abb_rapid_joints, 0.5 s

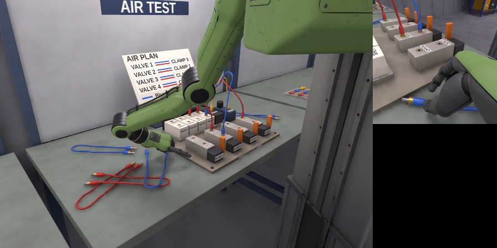R joints 10 24 52 -109 -166, 243 -469 882, -21 -51 -84, -95 31 5, 1, tips 19 32 125, 21 64 126, 6 33 91, -17 145 98. Torso joints 931. Base. Camera 304 396 1361, -15 -91 -39, -99 16 0
MoveAbsJ [10.1,24.1,51.6,-108.7,-166.2], vmax, fine, tool0;
g_MoveTo 1.2;
Set_thumb [19.3,32.2,124.6];
Set_index [21.3,63.8,125.6];
Set_middle [5.6,33.2,91.3];
Set_ring [-17.3,144.6,97.6];
Set_torso [931.3];
Set_base [0.0,0.0,0.0];

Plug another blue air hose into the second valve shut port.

MoveAbsJ [12.1,23.7,46.0,-104.0,-166.5], vmax, fine, tool0;
g_MoveTo 1.3;
Set_thumb [19.3,32.3,124.6];
Set_index [21.3,64.2,125.8];
